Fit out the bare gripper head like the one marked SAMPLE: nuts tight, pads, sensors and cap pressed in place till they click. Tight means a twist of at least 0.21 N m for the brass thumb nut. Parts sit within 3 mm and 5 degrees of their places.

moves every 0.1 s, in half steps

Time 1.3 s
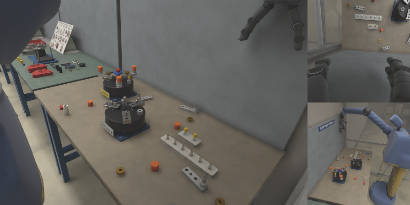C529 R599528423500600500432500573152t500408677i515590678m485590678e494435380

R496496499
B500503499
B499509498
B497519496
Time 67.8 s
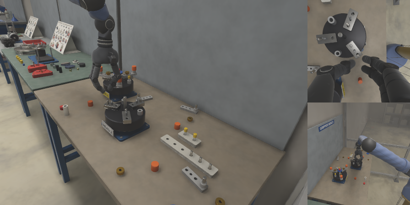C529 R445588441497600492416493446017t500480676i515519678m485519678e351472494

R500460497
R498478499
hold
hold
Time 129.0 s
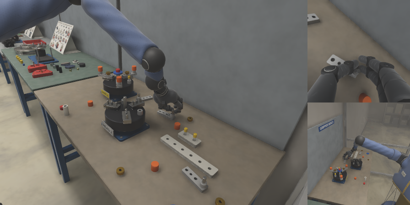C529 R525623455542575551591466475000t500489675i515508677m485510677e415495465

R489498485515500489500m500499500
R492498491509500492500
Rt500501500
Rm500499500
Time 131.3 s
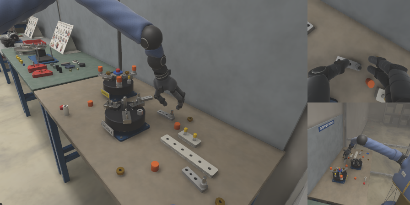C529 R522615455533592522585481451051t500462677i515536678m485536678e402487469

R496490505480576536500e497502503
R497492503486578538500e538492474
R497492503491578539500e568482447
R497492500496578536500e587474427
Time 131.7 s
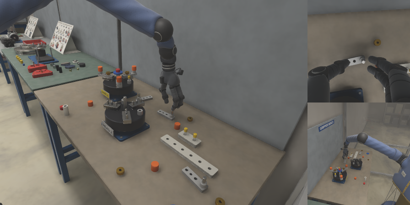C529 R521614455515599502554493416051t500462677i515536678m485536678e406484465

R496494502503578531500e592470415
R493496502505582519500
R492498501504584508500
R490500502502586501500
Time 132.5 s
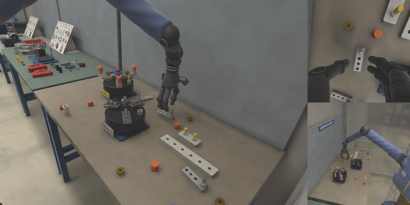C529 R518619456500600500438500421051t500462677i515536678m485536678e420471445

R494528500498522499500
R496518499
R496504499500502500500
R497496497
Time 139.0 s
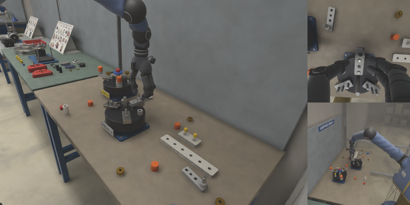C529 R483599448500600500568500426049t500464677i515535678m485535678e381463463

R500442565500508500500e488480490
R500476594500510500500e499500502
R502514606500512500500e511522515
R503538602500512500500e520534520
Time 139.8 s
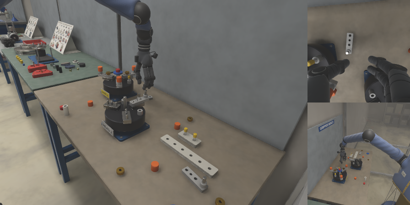C529 R485602484500600499557499418051t500463677i515536678m485536678e383470468

R500574571504508498500
R499572560503506497500
R498558540501504498500e524546518
R499540520
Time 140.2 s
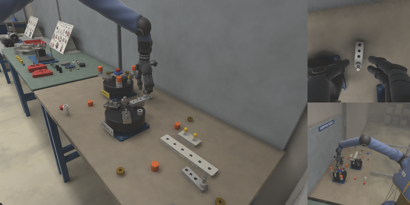C529 R485618499500600499552499415051t500463677i515536678m485536678e387481473

R499518504
R497502500
hold
hold
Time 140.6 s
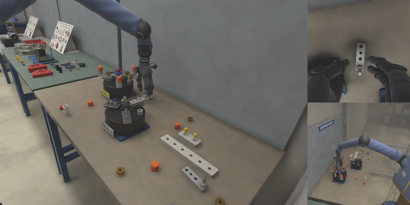C529 R485622500500600499552500414051t500463677i515536678m485536678e387482474

hold
hold
R498498499
R500498497
hold
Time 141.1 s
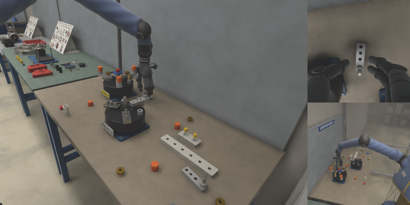C529 R485622500500600500552500414051t500463677i515536678m485536678e388482474

hold
hold
R497514497t500505500i500495500m500495500
R498530496
R500534494t500505500m500495500
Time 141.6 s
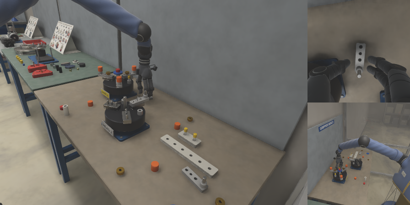C529 R485626500500600499552499414045t500466677i515533678m485533678e388485475

R500528494501502498500t500505500i500495500m500495500
R498520496t500505500i500495500m500495500
R497512497t500505500m500495500e508528509
R496504499t500505500i500495500m500495500e506524508
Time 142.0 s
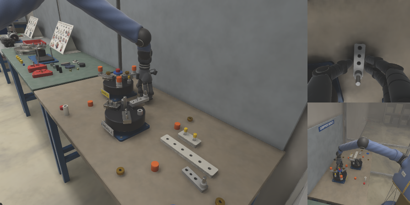C529 R486631499501600500551500414034t500472677i515527678m485528678e389488476

Rt500505500i500495500m500495500
Rt500505500m500495500
Rt500500499i500499500m500495500
Rt500501500m500499500
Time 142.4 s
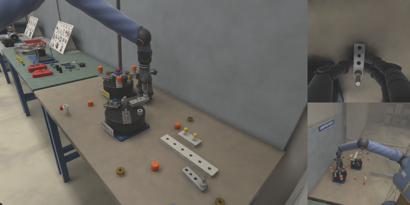C529 R486631499501600500551499414028t500474677i515524678m485524678e388489477

Rt500506498i500495499m500496499
Rt500512497i500492498m500493498
Rt500515495i500490497m500490497
Ri500490497
R497498500i500489497m500489497
hold
R497496500
R496494499
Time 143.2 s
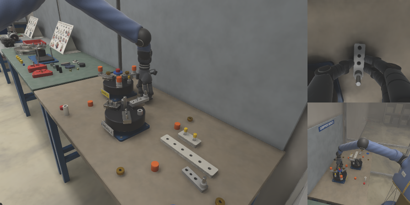C529 R486631499501600500551499414025t500476676i515523678m485524678e388489477

R492482494500502500500
R489468485500506500500
R476452467500514500500
R461444447500522500500
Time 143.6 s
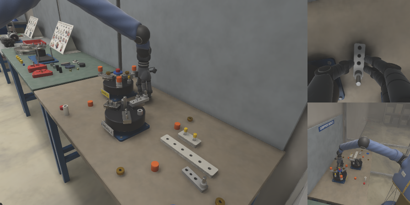C529 R484627497501600500548499412025t500476676i515523678m485524678e385484476

R453440432500528500500
R449442423500530500500e467442477
R446444421499530502500e468442476
R446446421499532502500e465446476
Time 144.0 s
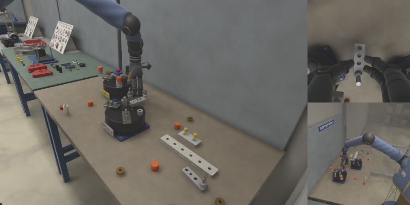C529 R473614481501600501527500404025t500476676i515523678m485524678e375471471

R448448419499532502500e465450476
R446450418499534502500e465452473
R445450420499534502500e465454473
R445452417497532500500e465456473
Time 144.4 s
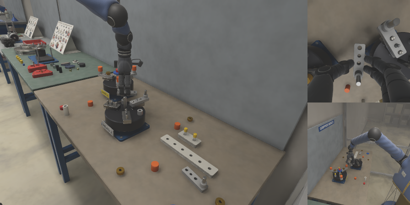C529 R462604464501600501503501400025t500476676i515523678m485524678e365459465

R445456417496532502500e465458473
R445460417497532503500
R446468421499530502500
R453476429499526502500
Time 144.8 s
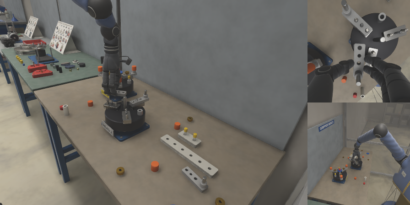C529 R451596447501600501480501402025t500476676i515523678m485524678e356450459

R464492446497520500500e491488489
R477504468497512500500
R489506485499506502500
R497502495499502502500
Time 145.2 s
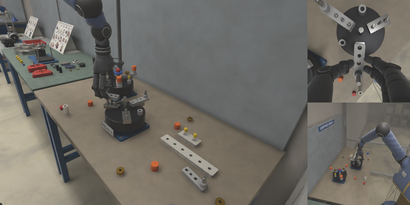C529 R446596439501600500470501405025t500476676i515523678m485524678e354448458

hold
hold
hold
hold
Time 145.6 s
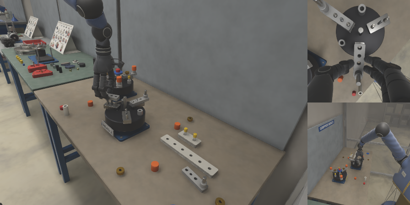C529 R446597439500600500470500405025t500476676i515523678m485524678e354448458

R496504499500502500500
R496512499
R497516500500502500500
R497516500
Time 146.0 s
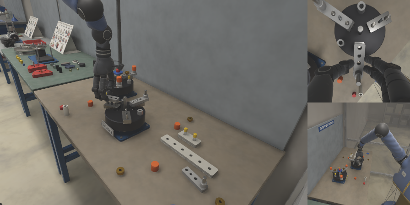C529 R446599439500600500469500405025t500476676i515523678m485524678e355449459

R498516499
R497516497
R497516497
R498514499
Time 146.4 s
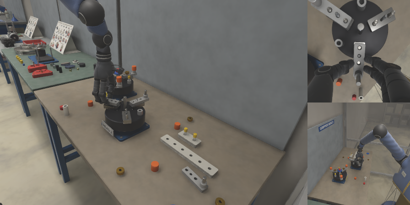C529 R446604439500600500469500405025t500476676i515523678m485524678e357452461

R498506499
hold
hold
hold
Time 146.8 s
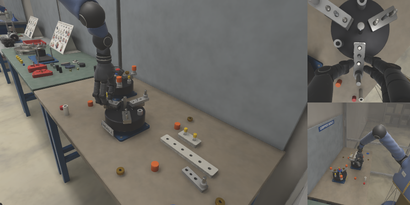C529 R446605439500600500468500405025t500476676i515523678m485524678e358453462

hold
Rt500506498i500494498m500495498
Rt500500499i500499500m500499500
Rt500498500i500502500m500502500
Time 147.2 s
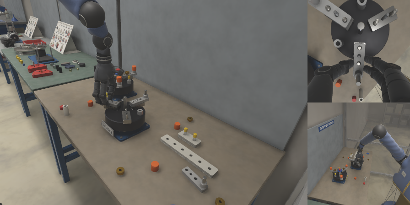C529 R446605439500600500468500405026t500475676i515523678m485524678e358453462

R497494500t500498500i500503500m500503500
R497492500t500497500i500504500m500504500
R497488497t500492500i500508500m500508500
R498476496t500490500i500510500m500510500
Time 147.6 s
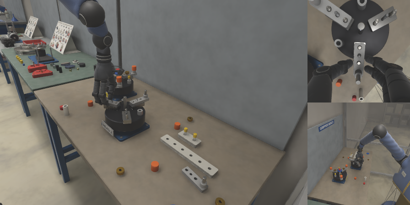C529 R446604439500600500468500405032t500472676i515527678m485527678e357452461

R502460494500502500500m500508500e495480481
R518440481500506500500t500495500e503468469
R535432464500510500500e521466463
R556444445500512500500e549474463
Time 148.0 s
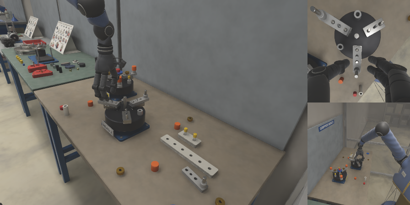C529 R450593435500600500465500406051t500463676i515536678m485536678e357446455

R572466433500514500500e575486467
R580486426500516500500e592496468
R582496425500518500500e597504469
R580506424498518499500e600510472
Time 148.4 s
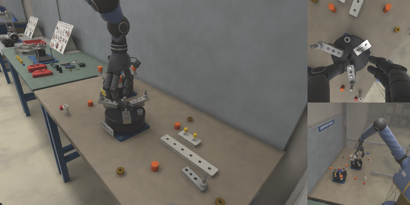C529 R467589420500600501454500411051t500463676i515536678m485536678e374443447

R579512425498516499500e601516470
R577516424498516499500e604520467
R577520427500516497500e601524464
R577522427500518497500e600526462
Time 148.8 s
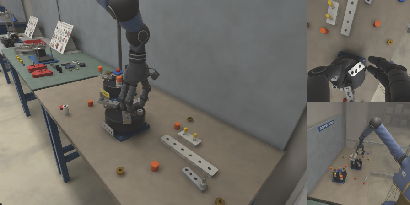C529 R484593405500600500444500417051t500463676i515536678m485536678e395446440

R576526428498518499500e599530457
R575530427498516499500
R575532427500516497500
R576532428500516497500
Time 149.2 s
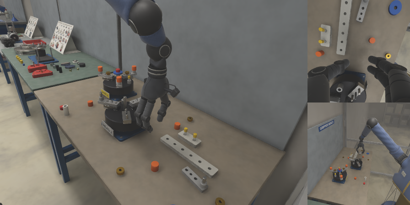C529 R499599391499600500435499424051t500463676i515536678m485536678e414452430

R575534430500516497500e591538441
R575536430500516497500
R572536430500516497500
R572538430500514497500
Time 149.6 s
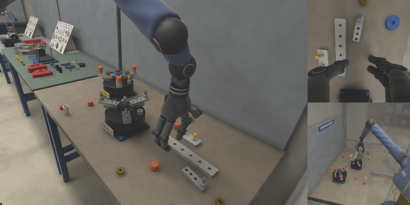C529 R517608374499600499425499433051t500463676i515536678m485536678e432459418

R572542433500514497500
R568542437500514497500e576552431
R559540445501512498500
R540534458500508497500
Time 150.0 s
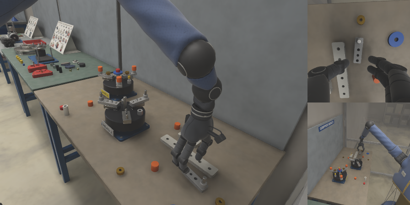C529 R532618361499600500419499441051t500463676i515536678m485536678e447468404

R525524474500506497500
R509510489
hold
hold
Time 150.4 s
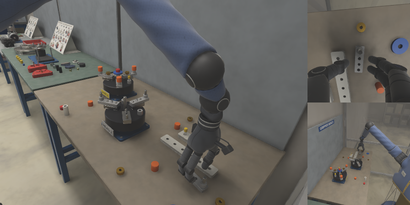C529 R536622358500600500418500443051t500463676i515536678m485536678e450472401

hold
R498514499t500504500i500495500m500495500
R497530497
R497534497t500504500i500495500m500495500
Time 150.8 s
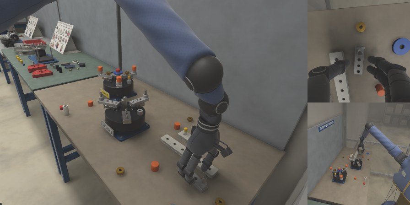C529 R536625357500600499418500443046t500465676i515533678m485533678e452474401

R498526499t500504500i500495500m500495500
R496516499t500504500i500495500m500495500
R496510499t500504500i500495500m500495500
R497504500t500504500i500495500m500495500
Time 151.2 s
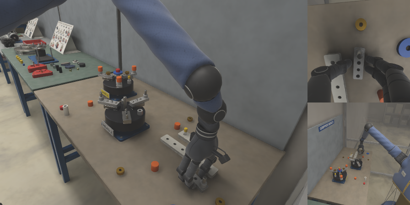C529 R536630357500600500418500443036t500470676i515527678m485528678e453477402

R498500499t500504500i500495500m500495500
Rt500504500i500495500m500495500
Rt500504500i500495500m500495500
Rt500499500i500495500m500499500
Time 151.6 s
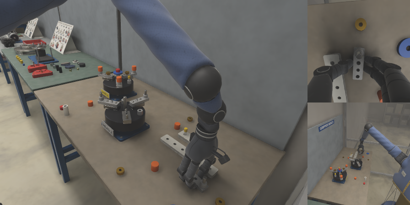C529 R536630357500600499418500443028t500473677i515523678m485523679e453477402

Rt500503499i500497499m500497499
Rt500508498i500494498m500493498
Rt500514496i500491497m500490497
Ri500490497m500490497
Rt500514495i500489496m500489496
R497496500
hold
R497494500i500489497
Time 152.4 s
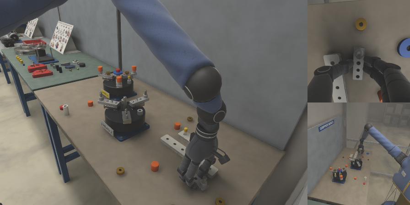C529 R536630357500600499418500443025t500475676i515522678m485522678e453477402

R490480505
R481462513501504498500
R459446531500508500500e466460519
R436440548500510500500e450450534
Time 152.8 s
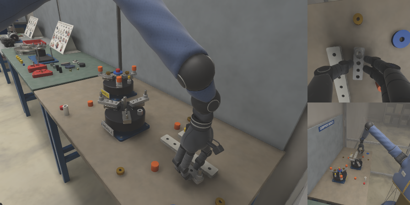C529 R530623362500600500416500446025t500475676i515522678m485522678e448471404

R424436562500512500500e439444545
R419438565499514502500e434446547
R418442567499514502500e431448544
R416446568499514502500e428450542
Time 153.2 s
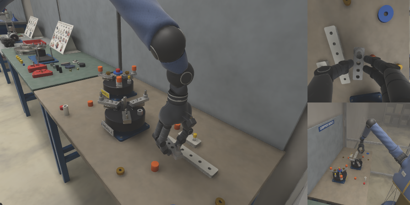C529 R513611376502600499411501455025t500475676i515522678m485522678e432458415

R415446567500514503500
R415446567500514503500
R414450568500514503500
R412454570500514503500e419462531
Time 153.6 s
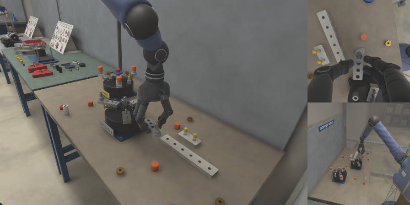C529 R495601391501600499406501465025t500475676i515522678m485522678e413446425

R412458570500514503500e417462527
R412460570502514501500e417466527
R415470570500514500500e423474526
R422484562499512502500
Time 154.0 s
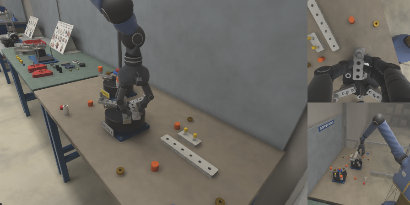C529 R478594405502600499403501475025t500475676i515522678m485522678e392438431

R441504545500510503500
R467516527
R487514510
hold
